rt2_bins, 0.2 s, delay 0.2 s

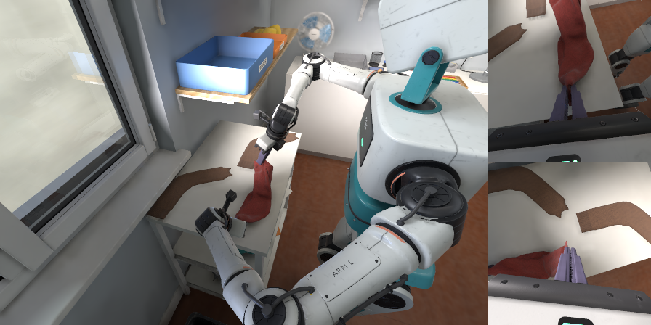R 449 -126 910, 31 -13 -94, -39 -92 0, 3. L 460 130 819, -2 -57 -82, -100 3 1, 8. Base. Camera 254 578 1545, 27 -70 -66, -94 -34 -2

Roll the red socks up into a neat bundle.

0 128 112 116 128 127 112 255 128 128 128 128 128 128 241 128 128 128
